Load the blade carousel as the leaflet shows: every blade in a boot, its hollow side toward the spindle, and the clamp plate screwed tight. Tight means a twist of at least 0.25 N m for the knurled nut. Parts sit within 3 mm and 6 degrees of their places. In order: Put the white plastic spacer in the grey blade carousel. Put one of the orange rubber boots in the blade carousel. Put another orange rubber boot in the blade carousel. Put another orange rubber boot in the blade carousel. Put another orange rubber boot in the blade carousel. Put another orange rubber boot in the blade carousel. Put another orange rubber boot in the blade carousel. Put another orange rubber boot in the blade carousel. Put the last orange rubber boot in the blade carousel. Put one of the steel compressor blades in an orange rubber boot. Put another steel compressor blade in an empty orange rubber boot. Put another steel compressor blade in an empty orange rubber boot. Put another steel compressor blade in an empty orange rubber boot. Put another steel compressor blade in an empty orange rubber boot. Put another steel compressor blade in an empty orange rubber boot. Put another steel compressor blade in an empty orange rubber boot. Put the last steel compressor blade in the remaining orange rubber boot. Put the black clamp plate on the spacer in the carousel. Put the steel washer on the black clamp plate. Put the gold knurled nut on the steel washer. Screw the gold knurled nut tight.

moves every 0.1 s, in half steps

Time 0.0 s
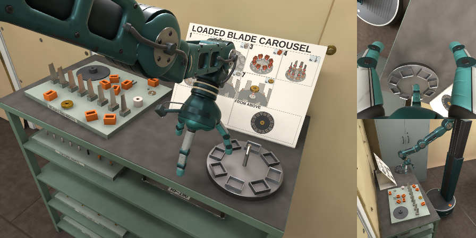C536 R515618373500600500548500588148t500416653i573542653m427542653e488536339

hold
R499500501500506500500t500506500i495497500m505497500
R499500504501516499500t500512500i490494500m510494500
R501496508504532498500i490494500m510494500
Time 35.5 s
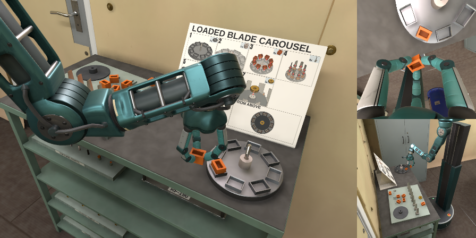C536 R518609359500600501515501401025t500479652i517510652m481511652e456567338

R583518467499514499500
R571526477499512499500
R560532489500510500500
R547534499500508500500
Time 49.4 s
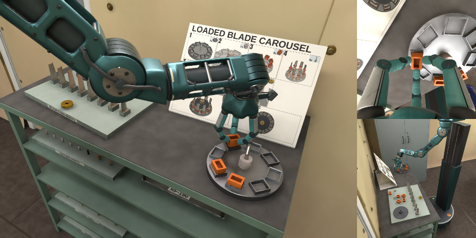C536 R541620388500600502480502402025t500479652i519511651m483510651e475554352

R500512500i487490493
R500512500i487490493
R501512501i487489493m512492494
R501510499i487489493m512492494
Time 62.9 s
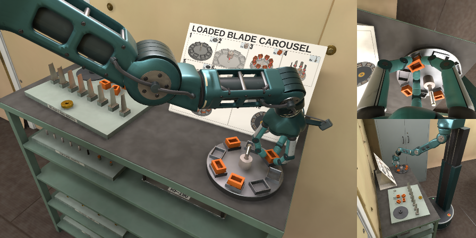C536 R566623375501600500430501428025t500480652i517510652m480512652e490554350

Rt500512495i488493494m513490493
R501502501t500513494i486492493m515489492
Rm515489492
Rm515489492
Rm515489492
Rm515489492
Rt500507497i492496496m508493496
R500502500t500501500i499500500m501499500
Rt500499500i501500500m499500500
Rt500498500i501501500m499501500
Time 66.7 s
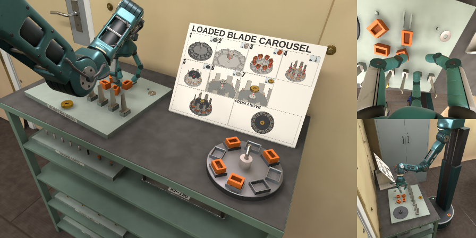C536 R453612456501600499565499424046t500469652i527516652m472516652e442572382

R417508552501472501500
R426508547501476501500
R437508541501480501500
R451508529501484501500
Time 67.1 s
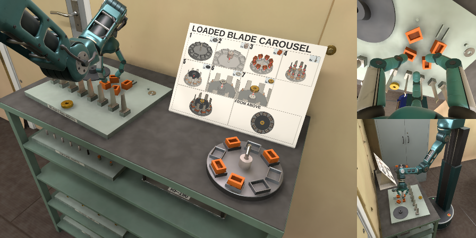C536 R438614465500600500577500437046t500469652i527516652m472516652e437568390

R467506519501490501500
R483502507
hold
hold
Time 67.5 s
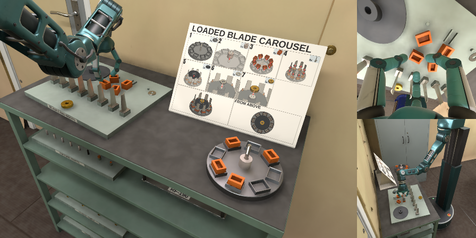C536 R435615467500600500579500439046t500469652i527516652m472516652e435567392

hold
R499508501
R497518500500502500500
R496524499
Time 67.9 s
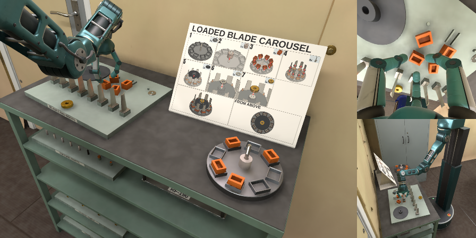C536 R435617467500600500579500439046t500469652i527516652m472516652e435567392

R497526497
R500526497
R501520499
R500512500
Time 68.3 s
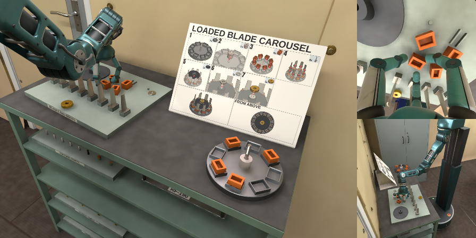C536 R434622466500600500579500438046t500469652i527516652m472516652e435568391

hold
R500500500
hold
Rt500503500i498499500m501499500
Rt500505500i496498500m503498500
hold
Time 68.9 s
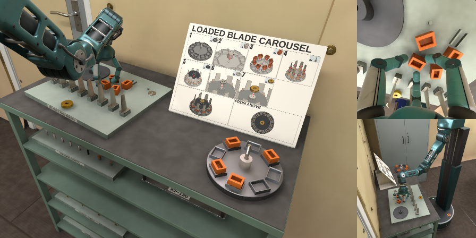C536 R434622466500600500579500438043t500471652i526515652m473515652e435568391

Rt500505500i496498500m503498500
Rt500505500i496498500m503498500
Rt500505500m503498500
Rt500505500i496498500m503498500
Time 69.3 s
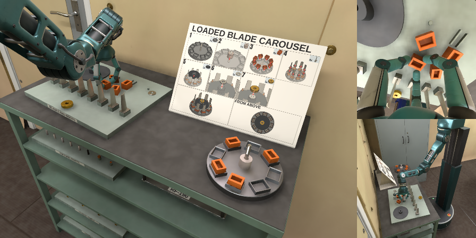C536 R434622466500600500579500438034t500476652i522513652m476514652e435568391

Rt500505500i496498500m503498500
Rt500505500i496498500m503498500
R500494500t500501500i500500501m503498500
R500484500t500503499i497498499m503498499
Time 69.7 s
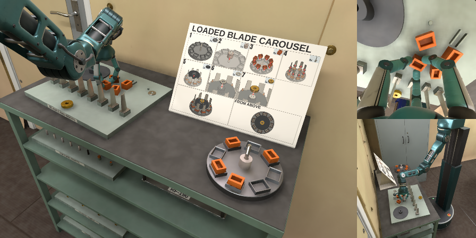C536 R434622466500600500579500438028t500481653i520511653m479512652e435568391

R501464501500502500500t500508496i490494495m509495496
R507444501500506500500t500512494i484491491m513492493
R523436489500510500500t500509496i488493494m510494495
R542440470500512500500
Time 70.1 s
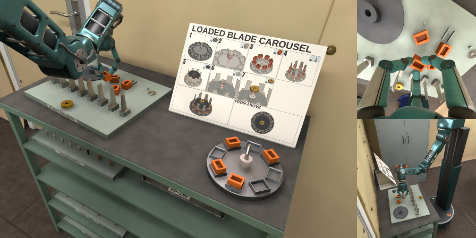C536 R436611466500600500576500435024t500483652i518510652m480511651e435567391

R559448451499516501500m511494495
R571452438499518501500t500510495i487492493m512493494
R585458428499520499500t500511495i485491492m514492493
R593464425499522499500m515492493
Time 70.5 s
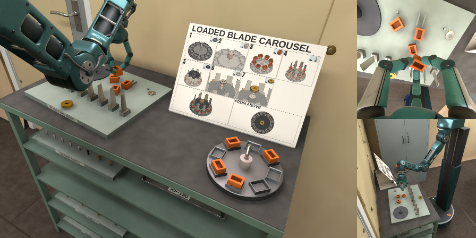C536 R451601453500600501567501426024t500483652i518510652m480511651e442571384

R600472420497524500500t500511495
R601478419497526500500i484491492
R600484417497528500500
R596486419500530500500
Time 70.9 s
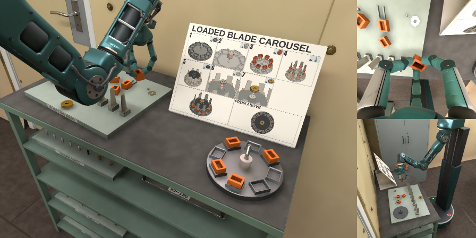C536 R473596436499600500551501414024t500483652i518510652m481511651e450574375

R599488422499530499500
R604490424497530500500
R607490424497532500500
R607490421499532499500
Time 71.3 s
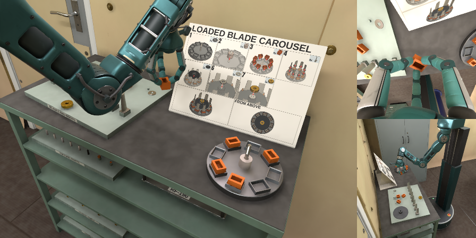C536 R495593419499600500530500405023t500483652i518510652m481511651e459573368

R604494424499532499500
R603498426499532499500
R602500427499532499500
R602500427499532499500
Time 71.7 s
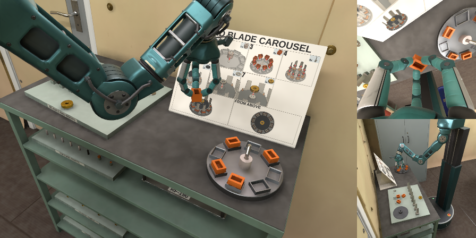C536 R518592403499600500507500400023t500483652i518510652m481511651e470570360

R600504426500532497500
R599508424500530497500
R599512424499530499500
R599514424499528499500
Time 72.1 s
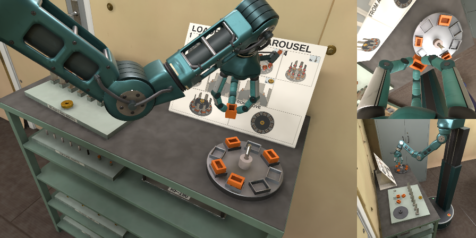C536 R539594387499600500483499401024t500483652i518510652m481511651e480564353

R592522426500526497500
R582530428500526497500
R567546434500524497500
R552558442500520497500
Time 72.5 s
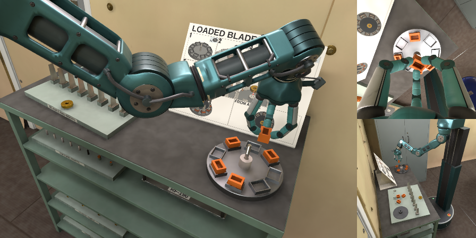C536 R557601371499600500465499406024t500483652i518510652m481511651e488557346

R537564455500518497500m515493493
R526560467500516497500m515493493
R513558477500512497500m515493493
R506548481500508497500m515493493
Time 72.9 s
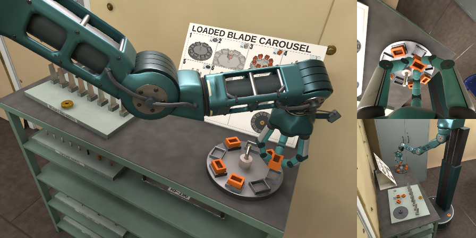C536 R563614363500600500454500411024t500483652i518510652m481511651e490556342

R501530490m515493493
Rm515493493
Rm515493493
Rm515493493
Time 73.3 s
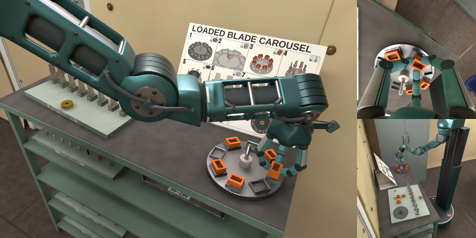C536 R564618361500600500452500412023t500483652i518510652m481511651e489556342

Rm515493493
Rm515493493
R500502503m515493493
R503504505500498500500m515493493
R506506508499494499500m515493493
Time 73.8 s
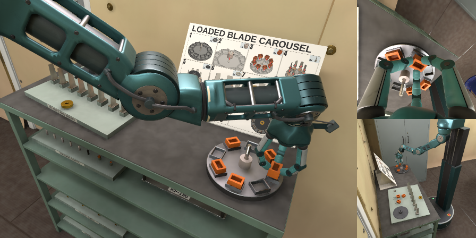C536 R564619362500600500453500412023t500483652i518510652m481511651e490555342

R507508507499494499500m515493493
R504508504m515493493
R501510501m515493493
R501510499m515493493
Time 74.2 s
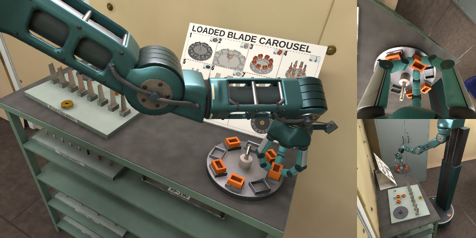C536 R565620363501600499455499411023t500483651i518510652m481511651e492553342

R500512497t500510496m516493493
R501516499i484492492m516493493
R503512500i484492492m516494493
Rt500510495i484492492m516494493
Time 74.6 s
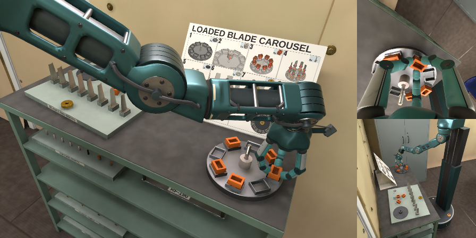C536 R565623363501600499455499411023t500483652i518510652m481511651e492552342

Ri484492492m516494493
R501504499i484492492m516494493
Ri484492492m516494493
Ri484492492m516494493
R500500500i484492492m516494493
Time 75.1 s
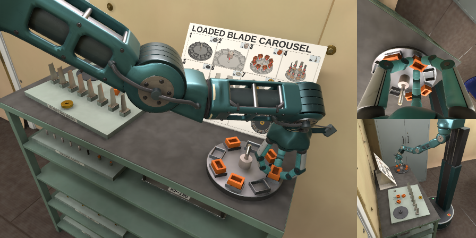C536 R565623363501600499455500411023t500483652i518510652m481511651e492552342

Ri484492492m516494493
Ri484492492m516494493
Ri484492492m516494493
R500500500i484492492m516494493
Ri484492492m516494493
Ri483492492m516494493
Ri483492492m516494493
Rt500508497i487494494m513495495
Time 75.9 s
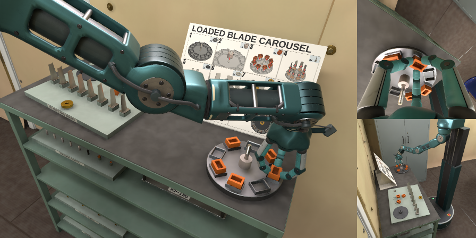C536 R565623363501600499455499411023t500483652i518510652m481511651e492553342

R501504501t500503499i495497498m505498498
R501506501t500499500i501500500m499500500
Rt500499500
Rt500498500i501501500m499501500
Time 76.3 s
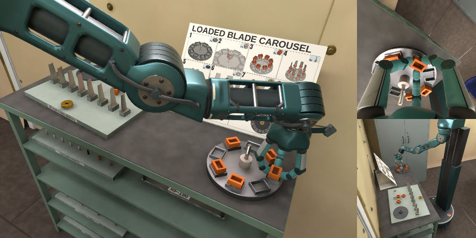C536 R565623363501600499455500411026t500482652i519511652m479512652e492552342

R501502501t500497500i502501500m498501500
R500496500t500493500i505503500m496502500
R500486500t500489500i508504500m491505500
R500474500i506503500
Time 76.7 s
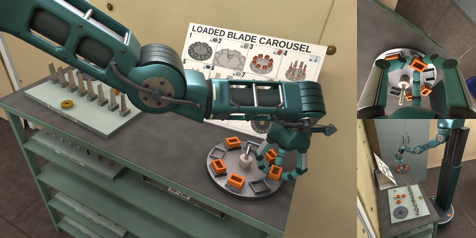C536 R565622363501600499455500411037t500475652i523513652m475514652e492553342

R490462499500496500500m496502501
R479452497500490500500t500497501m501500501
R464448498500486500500
R453446501499482501500
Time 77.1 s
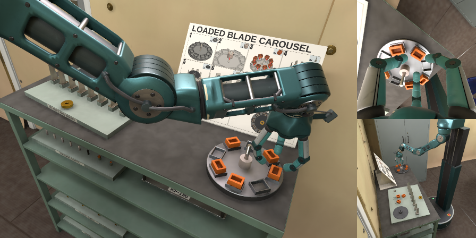C536 R561612362501600499461500408046t500469653i527515652m472516653e488558342

R441448512500478503500
R434452527500478503500
R423458539500476503500
R418464548500474503500
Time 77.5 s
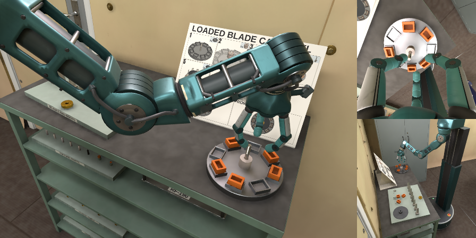C536 R547602367501600499476500403046t500468653i527515652m473516653e480565343

R413474562500472503500
R410480578500470503500
R406490585500468503500
R403496588500468503500
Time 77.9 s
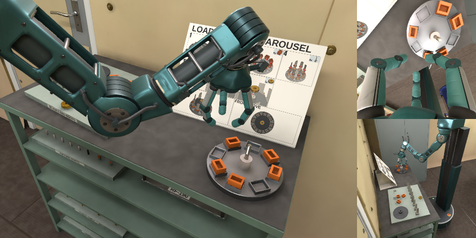C536 R528597382501600500498500400046t500468653i527515652m473516653e471572350

R402498587500468503500
R405498584501468501500
R406500588501468501500
R405502592500466503500
